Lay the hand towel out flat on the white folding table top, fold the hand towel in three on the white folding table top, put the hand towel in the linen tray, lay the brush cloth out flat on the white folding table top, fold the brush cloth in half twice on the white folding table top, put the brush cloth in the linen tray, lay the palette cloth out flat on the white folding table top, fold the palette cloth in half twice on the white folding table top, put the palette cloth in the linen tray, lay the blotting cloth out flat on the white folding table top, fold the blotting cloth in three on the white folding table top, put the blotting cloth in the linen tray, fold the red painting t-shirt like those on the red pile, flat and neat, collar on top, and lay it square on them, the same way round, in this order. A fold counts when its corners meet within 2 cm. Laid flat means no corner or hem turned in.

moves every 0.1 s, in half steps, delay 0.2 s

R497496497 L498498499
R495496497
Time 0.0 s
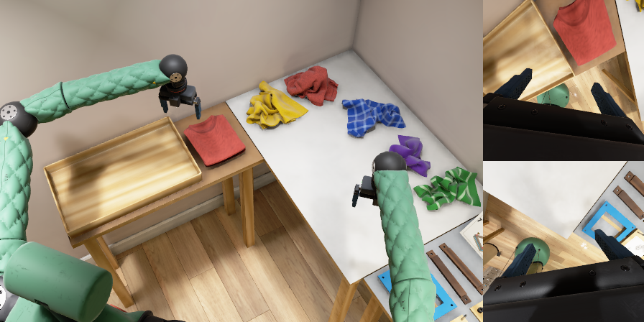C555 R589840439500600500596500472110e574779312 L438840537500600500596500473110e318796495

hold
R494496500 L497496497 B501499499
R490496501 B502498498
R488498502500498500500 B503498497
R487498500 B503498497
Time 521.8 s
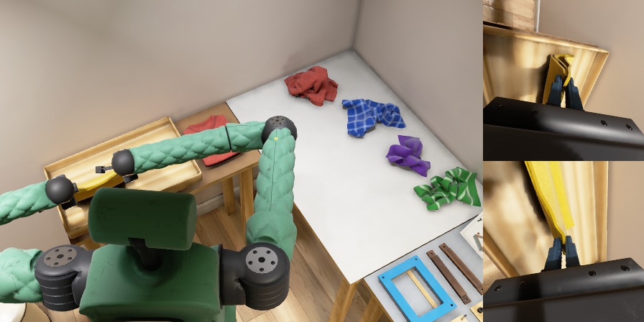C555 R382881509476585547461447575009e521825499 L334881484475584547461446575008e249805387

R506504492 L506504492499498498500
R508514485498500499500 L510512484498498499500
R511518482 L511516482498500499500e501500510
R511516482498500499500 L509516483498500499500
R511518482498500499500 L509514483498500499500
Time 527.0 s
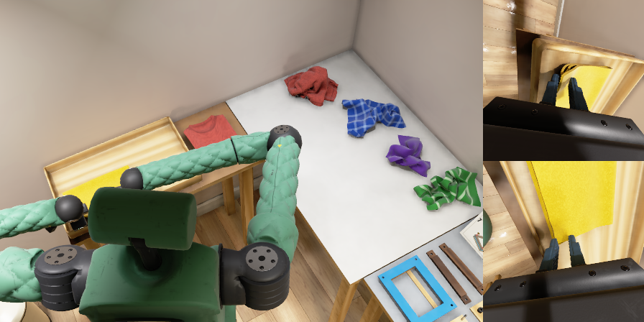C555 R391895493481591537458458581020e525833496 L342897469480591538458458580020e249808390

hold
R501490498498500499505 L503492495498500499504
R501482496491500497500 L506484492491500497500
R503472495486500494500 L507476489485500492500
R503468495483500491497 L505472490483500491500
R505464496483500491500 L505466494483498491500
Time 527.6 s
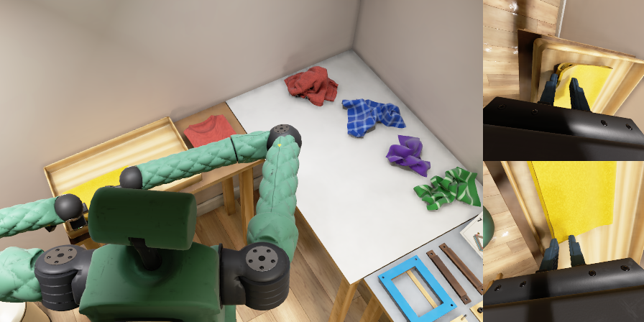C555 R391894492482592534457461582025e524832497 L343896469482592535458461582024e249808390

R508460500480500489500 L508462498481498491500
R514456506480502489500e494472508 L509454502480502489500
R518450511481504491500 L512446505480504489503
R526446517483506491500 L512438511483506493500
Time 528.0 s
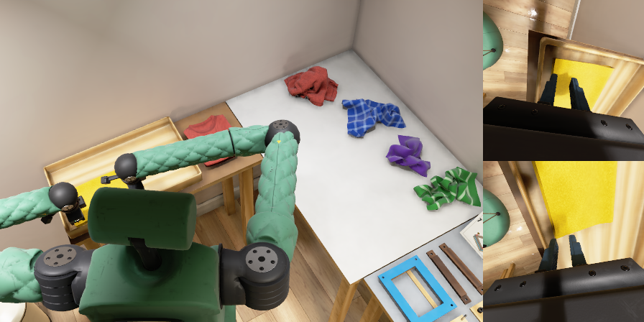C555 R392887492489597522455476586022e523828498 L343889468488597522455475586024e249805389

R531440526483508493500 L516432518483508493500
R535438531483510493500 L517430522483508493495e505492536
R535436533483510493500 L518428524483508493500
R526448525488506493500 L513442517488508495500
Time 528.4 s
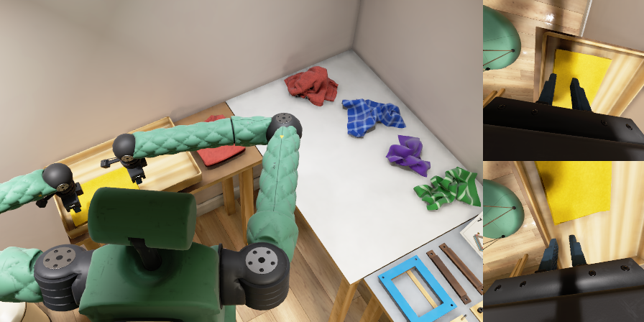C555 R396876496496600509458490590022e525821499 L346877470495599509457490590027e249804391

R514472511 L506470507493504498506
hold
hold
hold
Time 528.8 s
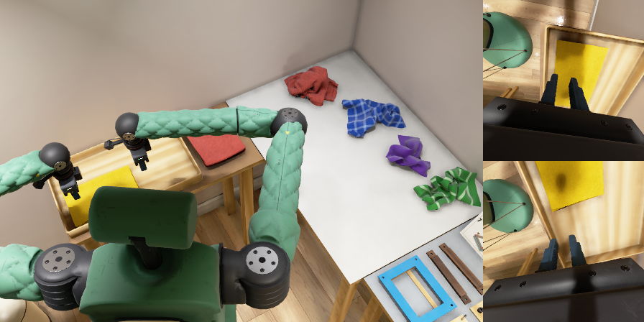C555 R401866502500600500462500592022e528816500 L348866474499600500461499592022e250802396

R504498499
hold
hold
hold
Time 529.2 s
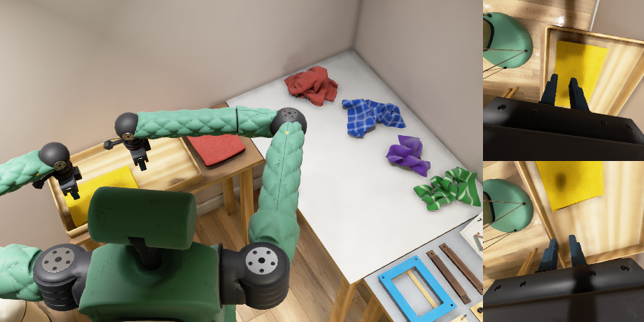C555 R401866502500600500462500592022e528816499 L348867474499600500461499592022e250802396

hold
hold
hold
L502498499
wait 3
R537494499500510500505 L528492523500500500503
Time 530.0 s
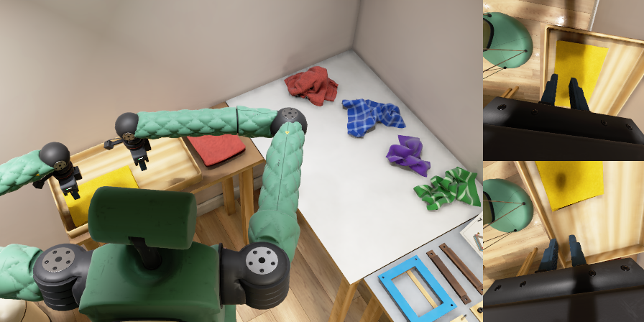C555 R401866502500600500462500592022e528816499 L348867474499600500461499592022e250802396

R571490501500518500504 L556490546500500500505
R593488503501520502500 L572490558500498500500
R592488501500520500500e579494478 L567492557500498500503
R590486500500520500500 L564490554
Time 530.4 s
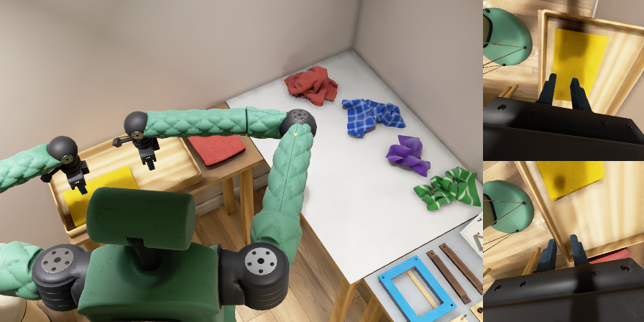C555 R411865502500600500470500595027e536816498 L355866481499600500461500592027e253805406

R587486499500520500503 L563490550502498499503
R589490498500520500500 L563492550e544514591
R592488501500520500505 L564492554502498499503
R593488503499520498500 L565490558
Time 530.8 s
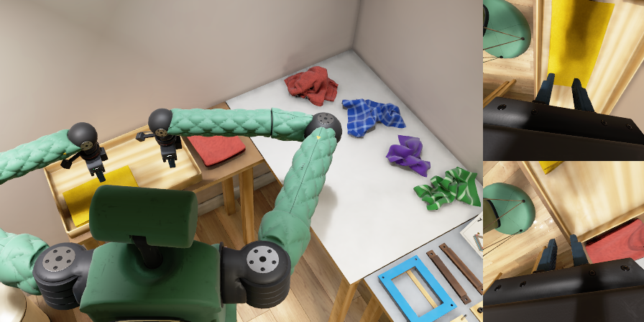C555 R430863503499600500484499599027e554815492 L369865493500600500460500592033e260809425

R591490504499520498500e574494461 L565490558
R589490505500520500500 L565492556
R588490501500520500504 L564492554501498502505
R590490500500520500500e573492451 L567490555
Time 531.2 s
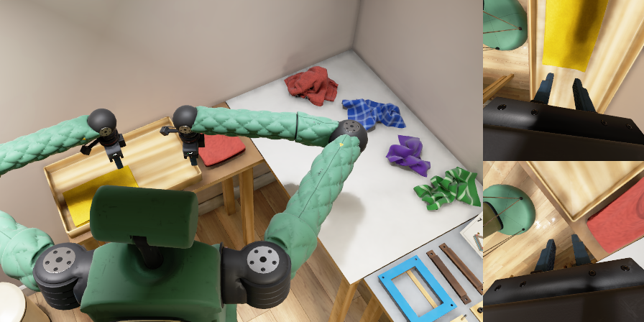C555 R449862504500600501499499600031e572813483 L382863505500600500459500591036e270811443

R590488500500520500500 L565488558500498500503
R586488501500520500500 L563488556
R586488501500520500503 L562488554502500499503
R590486502500520500500 L564488554
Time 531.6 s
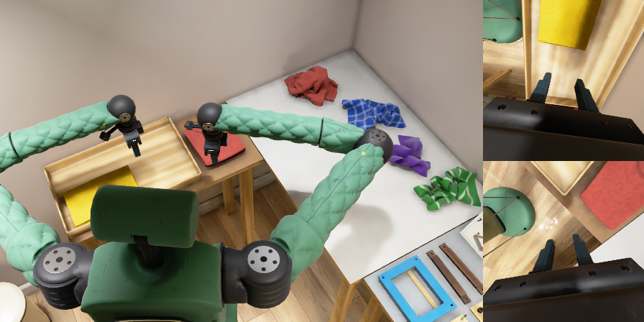C555 R468860505500600501514499599035e588811472 L396862518499600500458500591044e283812459

R592484501499520498500 L567488555502498499503e569498563
R594486501499520498500 L567488557
R582488500500518500500e550488445 L559488551
R550492500500512500500 L536492531
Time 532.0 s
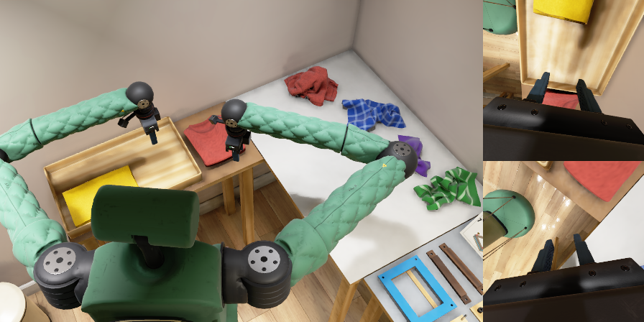C555 R488857505500600501529499596038e603810459 L410860530500600500457500590050e296812472

R516494497500504500505
L496496499
hold
R498498499500500500497
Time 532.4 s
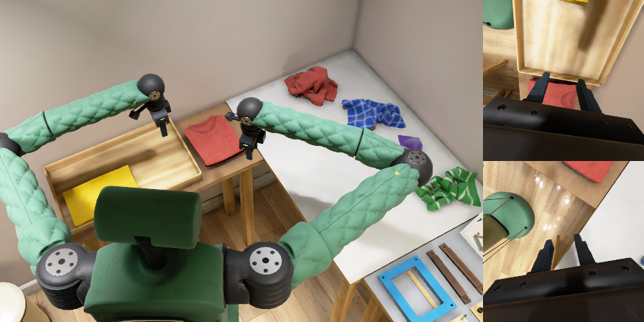C555 R497856506499600500535500594043e610807451 L416859536499600500457499590050e304812478

hold
hold
hold
hold
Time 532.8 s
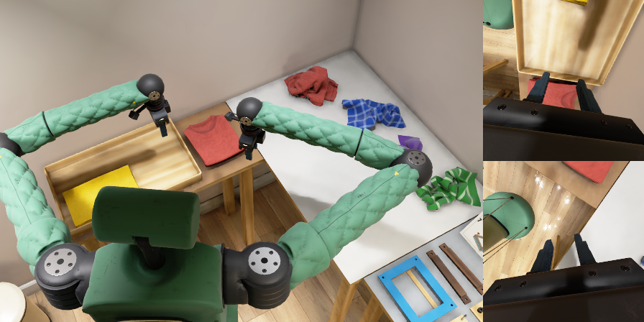C555 R497857506499600500535500594040e611807450 L416859536500600501457499590050e304812478

hold
hold
R495496497 L497498497
R493496498 L495498497
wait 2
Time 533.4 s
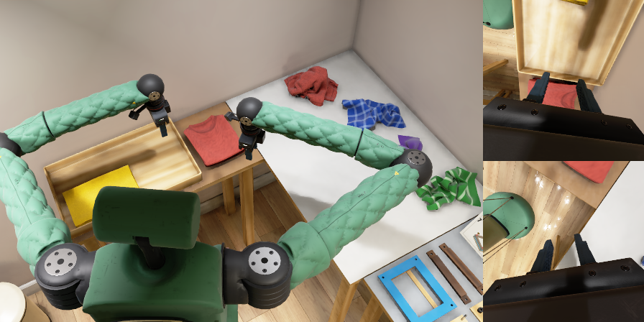C555 R497856506499600500535500594040e610807450 L416859536500600501457499590050e304812478

hold
B500500497
B500500488
B500499476
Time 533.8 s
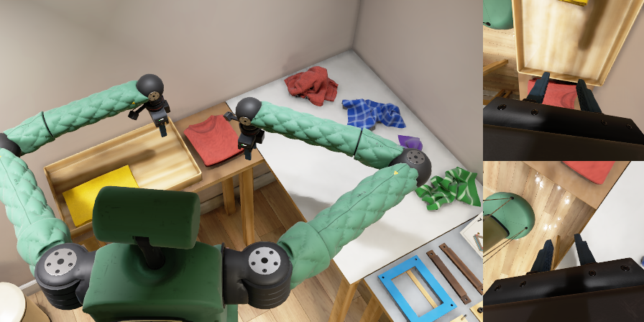C555 R496856506499600500535500594040e610808451 L416859536500600501457499590050e304812478

B501499464
L501496498 B501499453
R502498499500500500500 B501499444
B501498435
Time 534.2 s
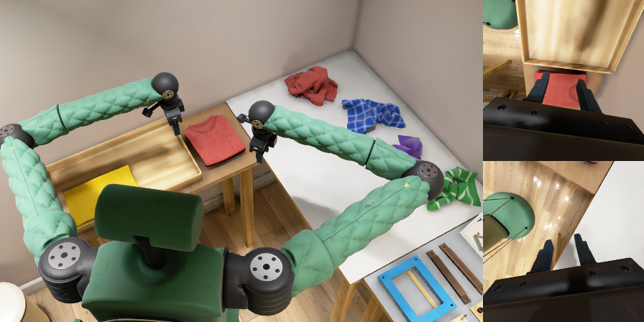C555 R509856501500600500543500590040e617807440 L431859538500600501465499594050e313812487

B501498428
B501498423
B501497420
B501497419
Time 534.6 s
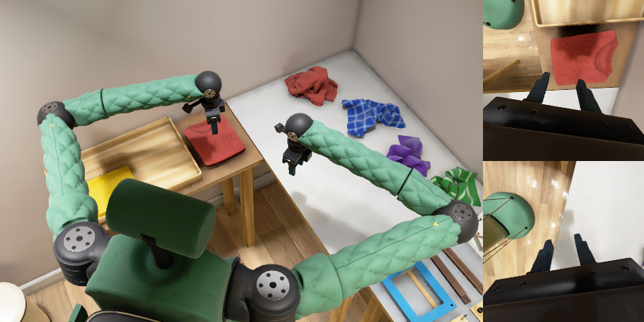C555 R538856486500600500560500580040e631807407 L469859537500600501484499599050e340812509

B501498423
B500498425
B500498431
B501498437
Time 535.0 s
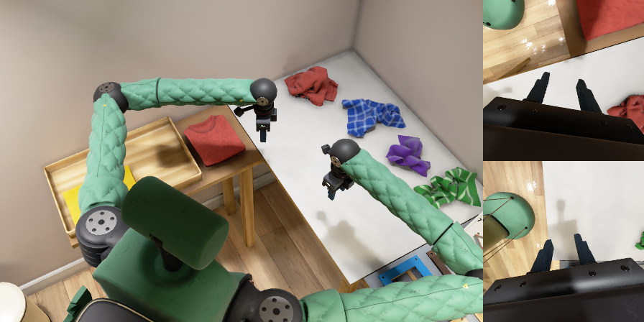C555 R568856460500600500577500564040e640807362 L512859526500600501507499600050e381812529

B501498445
B501499457
L498498501500498500500 B500499470
B500499481
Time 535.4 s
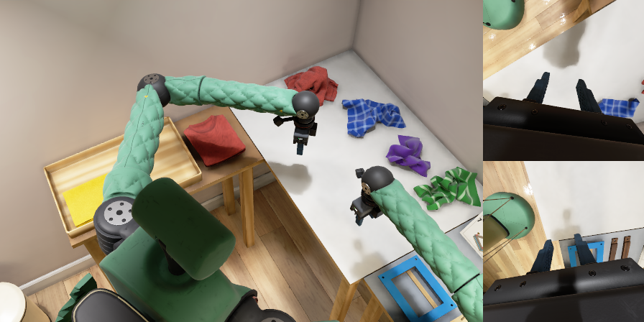C555 R586856437500600501587500550040e639807326 L542859511500600501524499597050e416812538

hold
hold
hold
hold
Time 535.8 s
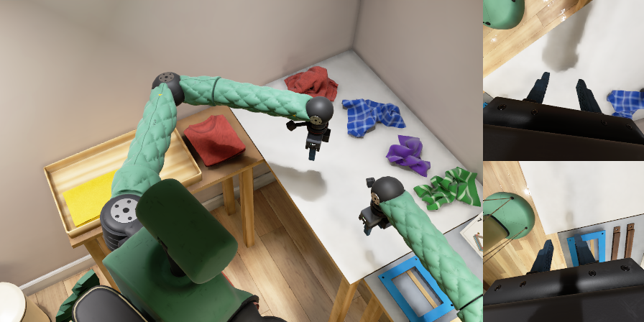C555 R589856431500600501589500546040e637807314 L550859507500600501528499596050e428812539

hold
L524510524 B500500500
L547524553500498500500
L561532565
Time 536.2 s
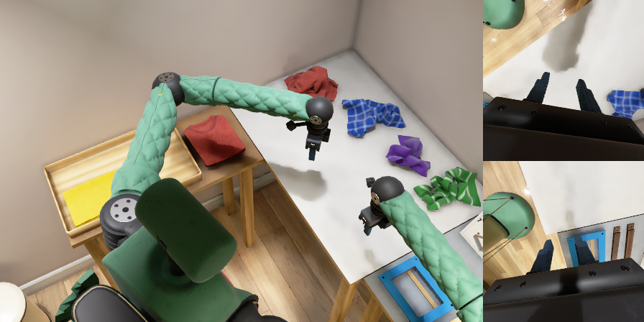C555 R589856431500600500589500546040e637807314 L550859507500600501528499596050e428812539

L559528564
L559526564501498498500
L557524564
L558524566502498499500
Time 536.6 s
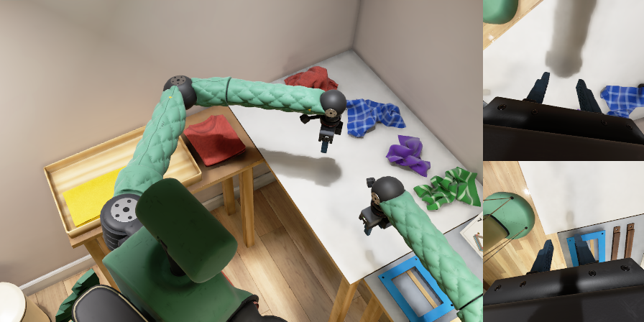C555 R590857431500600500589500546040e637808314 L563866520499600500527500596050e437815537

L559526564
L559528564501498498500
L559530566501498498500
L559528564
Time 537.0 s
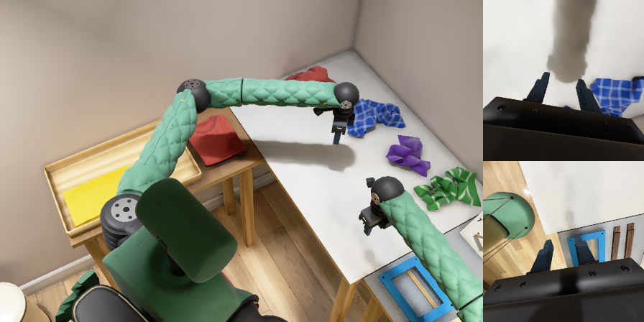C555 R590856431500600500589500546040e637807314 L576872534499600501526500597050e448816535

L558526562502498499500
L556524562
L554522561501498498500
L533512540501498498500
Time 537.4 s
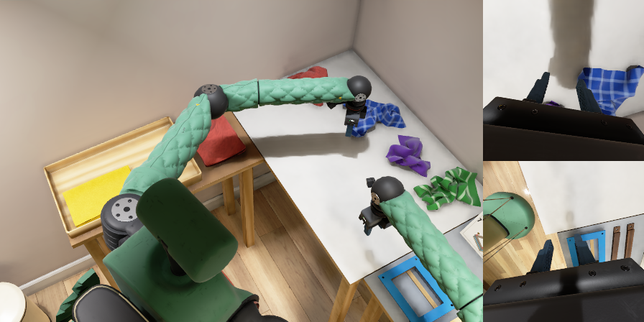C555 R590856431500600500589500546040e637807314 L589879547499600500524500597050e462818530

hold
hold
L494496500
L498500501501500502493
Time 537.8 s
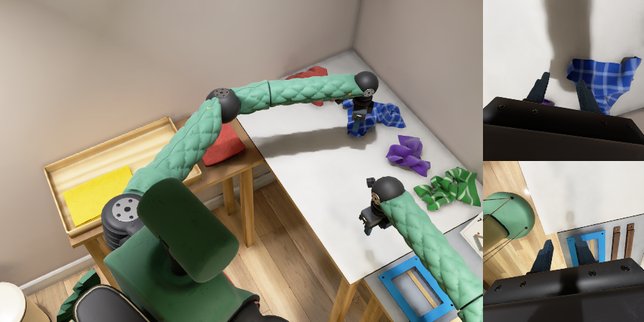C555 R590857431500600500589500546040e637807314 L596882554500600501523499597050e471819526

L506518507503500511500
L512534513505502524486
L516540512507502529500
L514538512509502531496
